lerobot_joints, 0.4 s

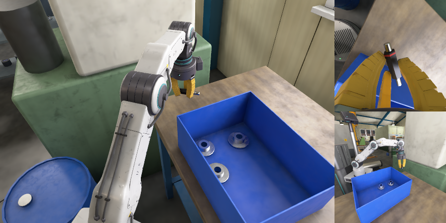R joints -2 44 50 81 88, 606 21 1056, 9 0 -100, 99 7 9, 28. Torso joints 466. Camera -24 -213 1608, 65 32 -69, 39 -92 -6
{"j1.pos": -2.1, "j2.pos": 43.8, "j3.pos": 50.2, "j4.pos": 80.8, "j5.pos": 88.1, "grip.pos": 28, "t1.pos": 466.2}

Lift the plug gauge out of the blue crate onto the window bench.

{"j1.pos": -3.6, "j2.pos": 53.7, "j3.pos": 43.5, "j4.pos": 77.2, "j5.pos": 89.5, "grip.pos": 4, "t1.pos": 466.3}
